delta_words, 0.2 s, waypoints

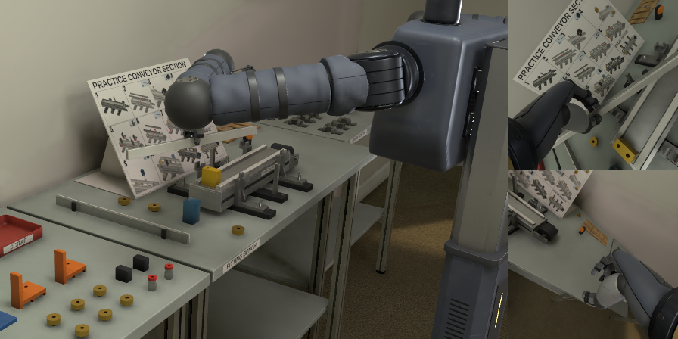R 365 461 2038, 0 100 0, -88 0 47, 22, tips 15 21 124, 15 73 125, 7 44 74, -10 40 66, -21 39 60. L -104 526 1678, 0 100 0, 58 0 -81, 5, tips 15 -36 124, 24 -56 125, 7 -55 126, -10 -42 56, -22 -42 51. Base. Camera 684, 2 33 94, 100 -7 0

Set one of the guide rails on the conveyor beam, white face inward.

R right 0 tipaway 0 close 1t500499500i500500500m500500500r500500500l500500500 L right 27 up 1 away 47 ccw 13 close 5t501484494i498508497m499509496r500500500l501500500 B500500500
